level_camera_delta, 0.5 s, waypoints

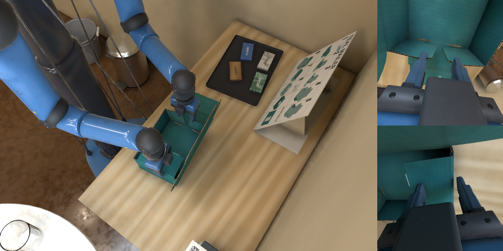R -131 1012 385, 6 100 6, -37 8 -93, 60. L -54 1022 588, -1 100 1, -89 -2 45, 48. Base. Camera 1912, -4 88 47, 100 4 0

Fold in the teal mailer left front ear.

R501501499499500500501 L500508501500500499482 B500500500
